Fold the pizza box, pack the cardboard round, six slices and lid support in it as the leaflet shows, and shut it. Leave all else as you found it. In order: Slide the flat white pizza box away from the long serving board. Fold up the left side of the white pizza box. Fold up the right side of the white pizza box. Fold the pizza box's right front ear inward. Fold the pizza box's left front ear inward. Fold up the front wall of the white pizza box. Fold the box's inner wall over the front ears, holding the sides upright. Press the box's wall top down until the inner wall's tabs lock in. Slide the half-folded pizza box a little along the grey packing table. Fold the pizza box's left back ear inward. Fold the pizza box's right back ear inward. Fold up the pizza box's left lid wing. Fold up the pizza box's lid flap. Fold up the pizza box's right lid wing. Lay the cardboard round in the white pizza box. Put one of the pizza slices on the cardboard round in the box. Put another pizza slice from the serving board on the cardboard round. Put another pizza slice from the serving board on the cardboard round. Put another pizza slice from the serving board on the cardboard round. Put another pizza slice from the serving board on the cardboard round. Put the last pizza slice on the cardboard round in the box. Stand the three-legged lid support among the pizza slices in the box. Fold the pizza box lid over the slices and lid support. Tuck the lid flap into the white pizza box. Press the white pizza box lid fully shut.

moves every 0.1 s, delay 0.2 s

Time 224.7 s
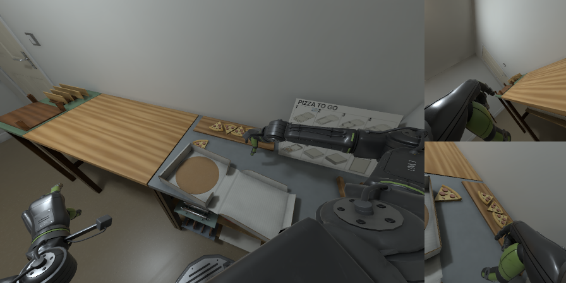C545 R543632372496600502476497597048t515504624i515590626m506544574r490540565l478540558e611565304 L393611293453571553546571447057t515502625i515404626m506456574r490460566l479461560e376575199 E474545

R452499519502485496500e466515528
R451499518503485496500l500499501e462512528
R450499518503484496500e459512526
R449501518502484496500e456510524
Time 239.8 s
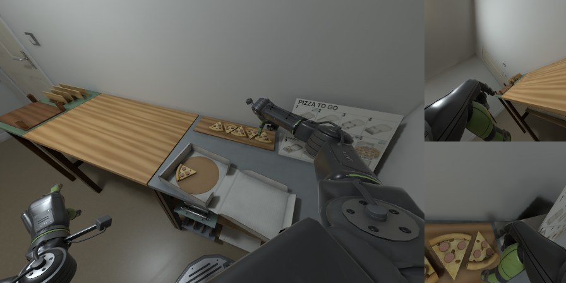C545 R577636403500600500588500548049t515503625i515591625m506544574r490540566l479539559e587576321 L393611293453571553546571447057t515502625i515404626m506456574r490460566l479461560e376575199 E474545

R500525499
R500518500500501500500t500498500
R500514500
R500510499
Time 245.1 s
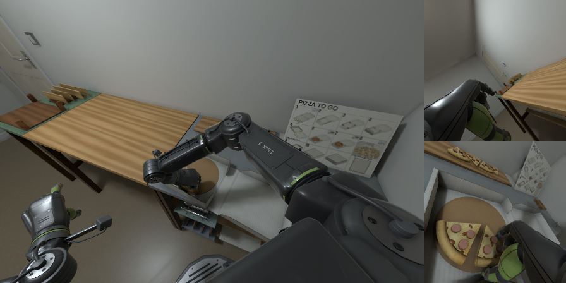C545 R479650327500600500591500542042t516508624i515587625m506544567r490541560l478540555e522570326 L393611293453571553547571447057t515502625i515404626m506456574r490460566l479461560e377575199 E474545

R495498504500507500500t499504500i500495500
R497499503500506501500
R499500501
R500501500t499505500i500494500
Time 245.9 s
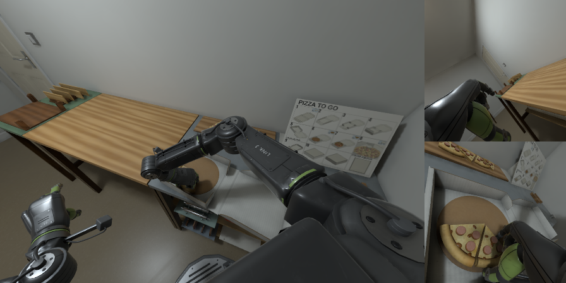C545 R476651329500600499594500533042t514508624i515586625m506544567r490541560l478540555e520571325 L393611293453571553546571447057t515502625i515404626m506456574r490460566l479461560e377575199 E474545

hold
R503499500
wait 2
Rt501505500i501495500
hold
Rt501504500i501497500
Rt500501500i500499500
Rt499499500i499501500
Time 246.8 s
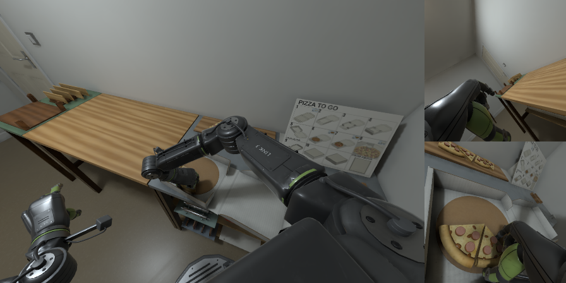C545 R476651329500600499594500533042t515508624i515586625m506544567r490541560l478540555e520571325 L393611293453571553547571447057t515502625i515404626m506456574r490460566l479461560e377575199 E474545

R501498500t499497500i499503500
R501496500t500495500i500505500
R501492499t500496500i500504500
R501485499m500500501r500500501l500500501
R502467501m500500504r500499503l500500502
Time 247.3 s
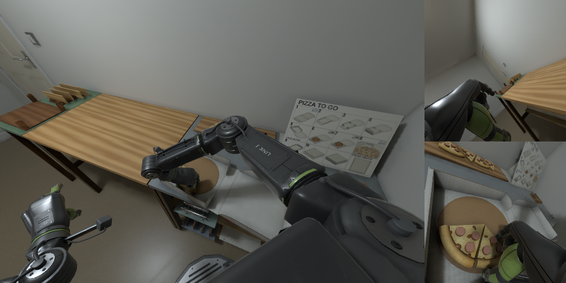C545 R476650329500600499594500533047t514504624i515590625m506544567r490541560l478540555e520571325 L393611293453571553546571447057t515502625i515404626m506456574r490460566l479461560e377575199 E474545

R505453505500499499500m500500505r500499505
R514458514500494499500t501499500m500500505r500498503l500500502e515469510
R525473524500488499500r500500502l500500502e523465511
R532487529499484499500m500500502r500500502e527469510
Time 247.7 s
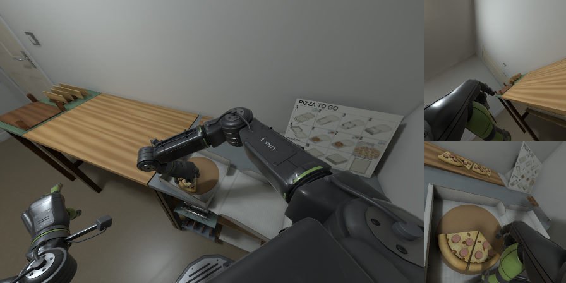C545 R477635331500600500594500535049t514503624i515591625m506543571r490540564l478540557e525560329 L393611293453571553546571447057t515502625i515404626m506456574r490460566l479461560e377575199 E474545

R535495532499482498500e533478508
R536498534499482498500l501499501e535486507
R535500534499482498500e539495505
R535499535500481498500
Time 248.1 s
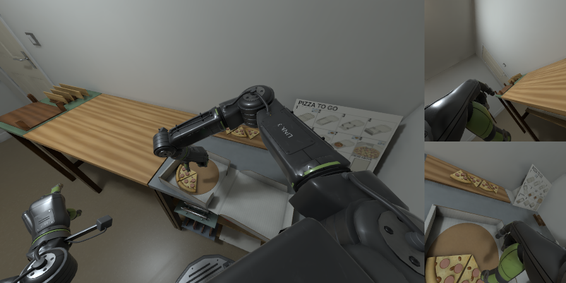C545 R491631345503600499582499557050t515502624i515591625m506543574r490540566l478540558e539550333 L393611293453571553546571447057t515502625i515404626m506456574r490460566l479461560e377575199 E474545

R535501534500482498500
R536499534500482499500
R537501532499481499500
R536500532499482499500
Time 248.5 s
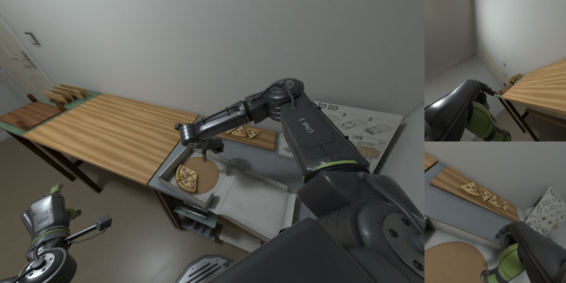C545 R506630361506600499563497578050t515502624i515591625m506543574r490540566l479539559e557548333 L393611293453571553546571447057t515502625i515404626m506456574r490460566l479461560e377575199 E474545

R536499532500482499500
R535499533500482498500
R534498534500482498500
R533497534500481499500e531507489
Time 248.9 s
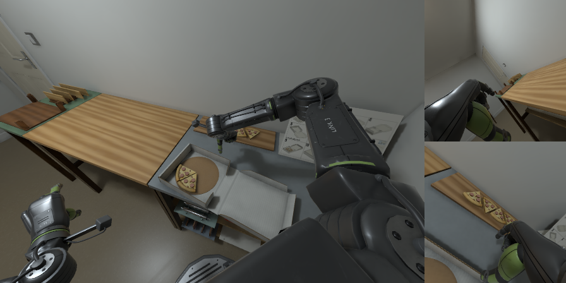C545 R522631375508600499539498592050t515502624i515591625m506543574r490540566l479539559e574547330 L393611293453571553546571447057t515502625i515404626m506456574r490460566l479461560e377575199 E474545

R533497534500481499500
R534498534500482499500
R535499533500482499500
R535499533500482499500e514509493
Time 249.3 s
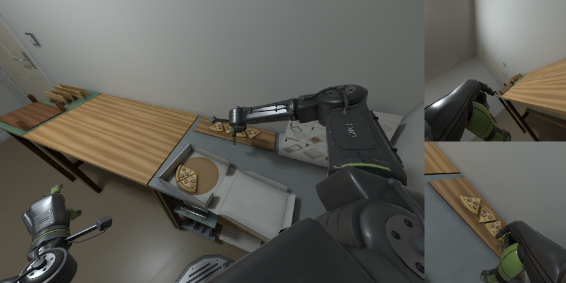C545 R538631393511599501507498600050t515502624i515591625m506543574r490540566l479539559e586550325 L393611293453571553546571447057t515502625i515404626m506456574r490460566l479461560e377575199 E474545

R534499533499482499500
R532499531499483499500
R529498530500484499500
R526505527501485499500
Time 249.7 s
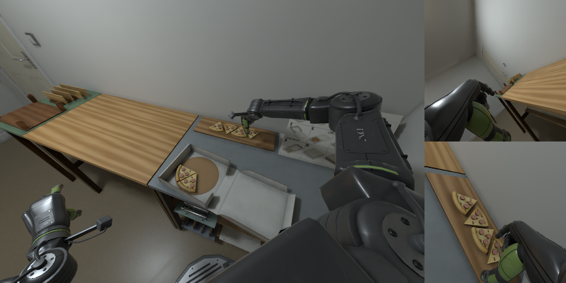C545 R553631408512599502480500598050t515502624i515591625m506543574r490540566l479539559e590553323 L393611293453571553546571447057t515502625i515404626m506456574r490460566l479461560e376575199 E474545

R523514524501487499500
R517516517501491499500
R509509507501495499500
R502501500
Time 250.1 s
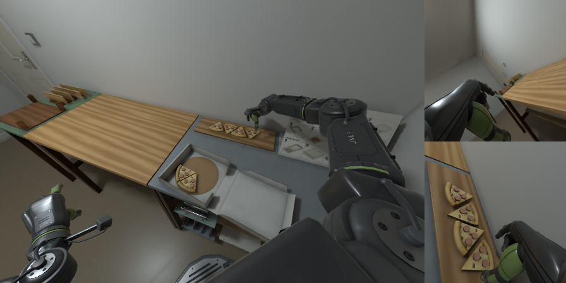C545 R562635418512599505464500593050t515502624i515591625m506543574r490540566l479539559e584561326 L393611293453571553546571447057t515502625i515404626m506456574r490460566l479461560e376575199 E474545

hold
hold
hold
hold
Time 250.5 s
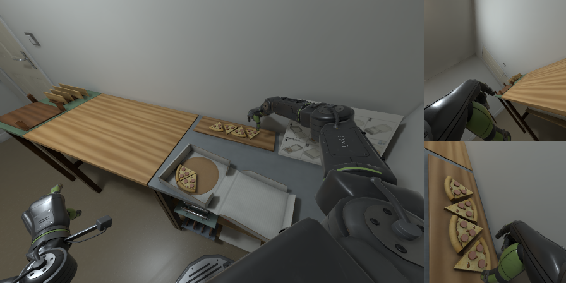C545 R564637420513599506461500592050t515502624i515591625m506543574r490540566l479539559e584562326 L393611293453570553546571447057t515502625i515404626m506456574r490460566l479461560e376575199 E474545

R498499498
hold
R499498498
hold
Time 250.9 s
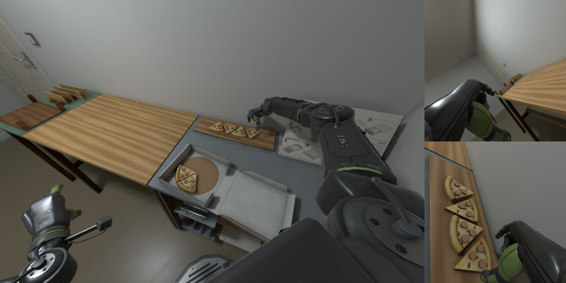C545 R563637419513599506461500592050t515502624i515591625m506543574r490540566l479539559e584562326 L393611293453571553546571447057t515502625i515404626m506456574r490460566l479461560e376575199 E474545

hold
R500512498500501500500t500496500i500504500
R501525498t500495500
R501526498500501500500t500496500
R500518498
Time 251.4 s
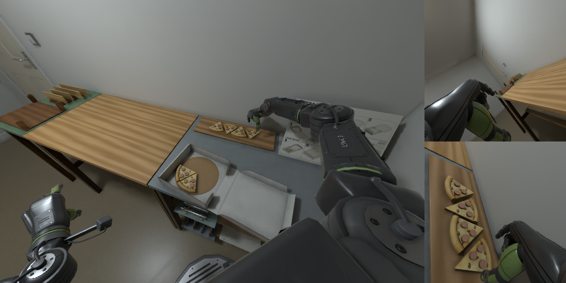C545 R563641419513599505462500592053t515500624i515593625m506543574r490540566l479539559e582566326 L393611293453570553546571447057t515502625i515404626m506456574r490460566l479461560e376575199 E474545

R499513498
R499510498
hold
R500500498
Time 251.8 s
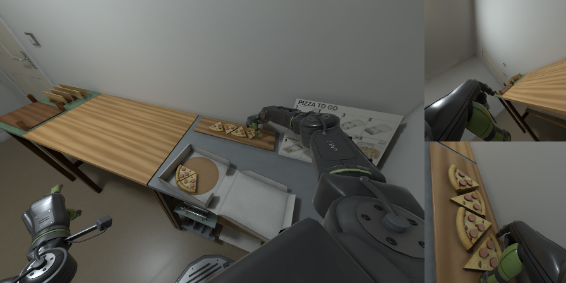C545 R563649419513599505463500593057t515498624i515595625m506543574r490540566l479539559e579571326 L393611293453571553546571447057t515502625i515404626m506456574r490460566l479461560e376575199 E474545

hold
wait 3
Rt500505500i500494500
R501499500
Rt500505500
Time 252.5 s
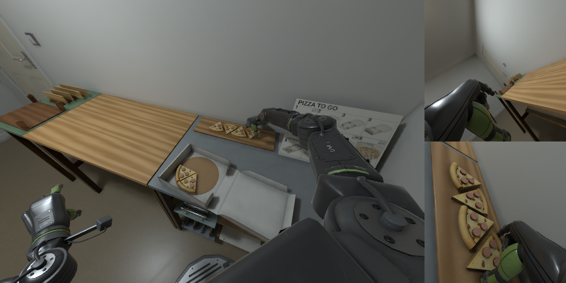C545 R563650419513599505463500593057t515498624i515595625m506543574r490540566l479539559e579571326 L393611293453571553546571447057t515502625i515404626m506456574r490460566l479461560e377575199 E474545

Rt500505500i500494500
Rt500501500i501494500
Rt500503500i501497500
Rt501506501i501495501m500500498r500500498l500500499
R500500498t500507501m500500497r500500497l500500497
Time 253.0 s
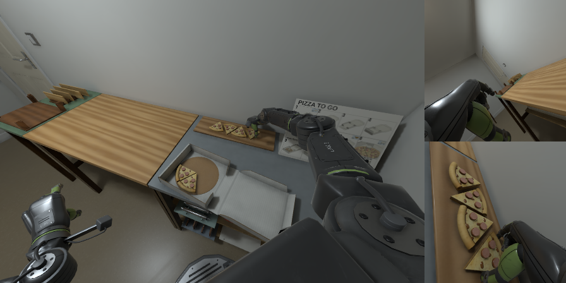C545 R563650419513599505463500593050t515501624i515589625m506543574r490540566l479539559e578571327 L393611293453571553546571447057t515502625i515404626m506456574r490460566l479461560e376575199 E474545

R499502498t500508501i500494501m500500497
R499501498m500500497r500500497
R499497498t501507500m500500497l501501498
R500492498
R500485499i501493500m500500498r500501498e505486501
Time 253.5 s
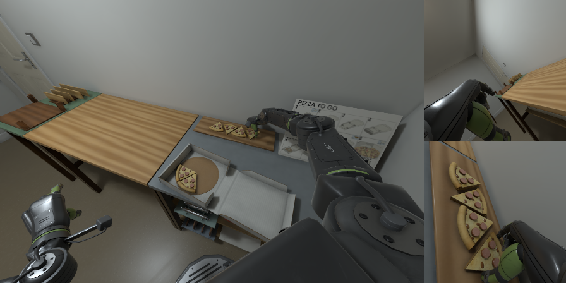C545 R563650419513599505463500593049t514503625i514589625m506544570r490540563l478540556e579571327 L393611293453571553546571447057t515502625i515404626m506456574r490460566l479461560e377575199 E474545

R499473499e508479501
R497462497
R489462490500497500500
R473472481500493500500
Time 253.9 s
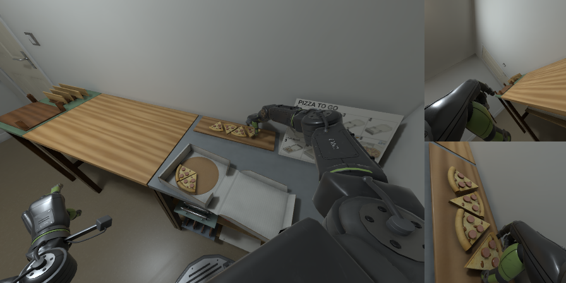C545 R563642419513599505463500593048t516503624i515588625m506544568r490541561l479541555e583562326 L393611293453571553546571447057t515502625i515404626m506456574r490460566l479461560e376575199 E474545

R461484474500490500500
R456493471499488500500
R455497469499488500500e502492500
R455498468500488500500e498493501
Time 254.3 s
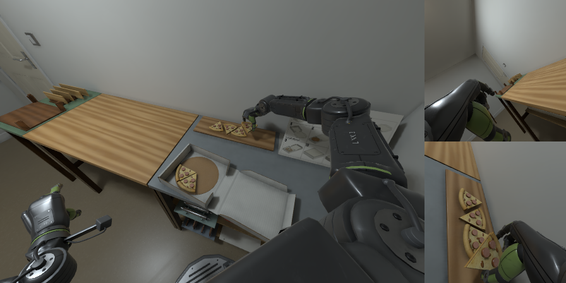C545 R550632410512599507452500588047t516503624i515587625m506544568r490541561l479541555e589555324 L393611293453570553546571447057t515502625i515404626m506456574r490460566l479461560e376575199 E474545

R455497468500488500500e496493502
R454497468500488500500
R454497469500488500500
R454499471499488501500
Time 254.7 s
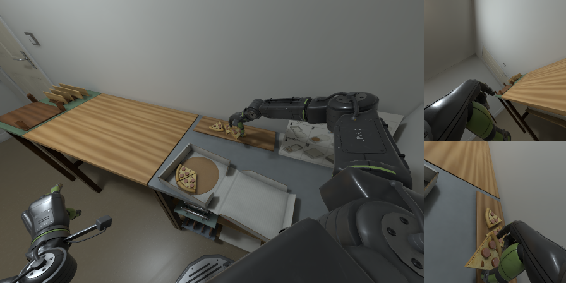C545 R530631397511599509437500577047t516503624i515587625m506544568r490541561l479541555e588551324 L393611293453571553546571447057t515502625i515404626m506456574r490460566l479461560e376575199 E474545

R454500471499488501500e484500508
R454500469500488500500e481499509
R453498468500487500500e479499509
R454498468500487500500e477499509
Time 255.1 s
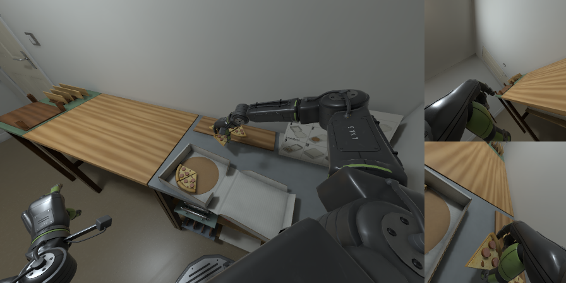C545 R510632384509599511423500564046t516504624i515586625m506544568r490541561l479541555e582551327 L393611293453570553546571447057t515502625i515404626m506456574r490460566l479461560e377575199 E474545

R455498468500488500500t499507500r500501499e475501509
R455497469500488501500e474500508
R460504473499489501500e471503508
R469516479500492500500
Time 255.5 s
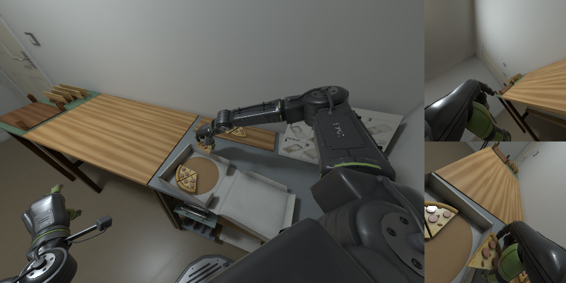C545 R489631370507599513413500549045t515504624i515586625m506544568r490541560l479541555e571551331 L393611293453571553546571447057t515502625i515404626m506456574r490460566l479461560e377575199 E474545

R480527487500495500500
R493534494
R500531498t501505500i500495500
R502521500
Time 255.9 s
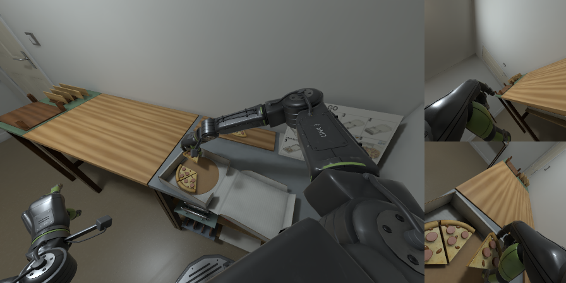C545 R477640363506599513408501539045t515505624i515586625m506544568r490541560l479541555e563558333 L393611293453571553547571447057t515502625i515404626m506456574r490460566l479461560e377575199 E474545

R501512500
R501508499
R499504497501498500500
R497502495500495500500
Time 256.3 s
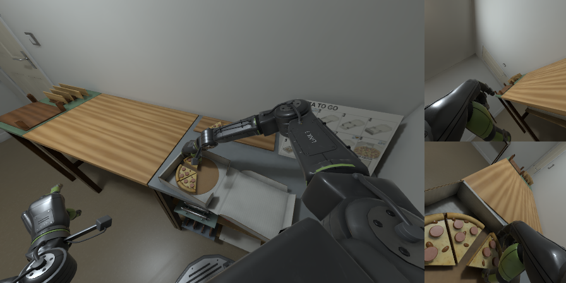C545 R477650363506599513408500539044t515505624i515586625m506544568r490541560l479541555e561563332 L393611293453571553546571447057t515502625i515404626m506456574r490460566l479461560e377575199 E474545

R496500494500493500500e492493502
R496498495500494501500
R497499496500496501500
R500501498500498500500
